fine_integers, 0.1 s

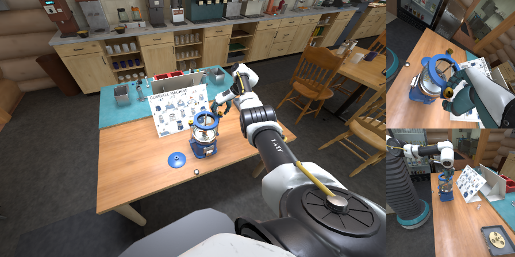R 553 -433 290, 0 1 -100, 37 93 1, 35, tips 15 22 124, 24 71 125, 7 72 125, -10 40 66, -21 39 59. Base. Head -25 48. Camera 64 -39 839, 61 -28 -75, -42 -91 0
55300,-43278,28972,-5903,-30851,-124,3493,1496,2156,12411,2402,7095,12504,670,7202,12472,-953,3997,6585,-2150,3913,5911,0,0,0,-4347,8377

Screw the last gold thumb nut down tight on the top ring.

55338,-43255,28984,-5976,-30829,-124,1458,1497,3355,12411,2402,5995,12504,670,6102,12472,-956,3988,6583,-2120,3925,5874,5,-6,-1,-4321,8389
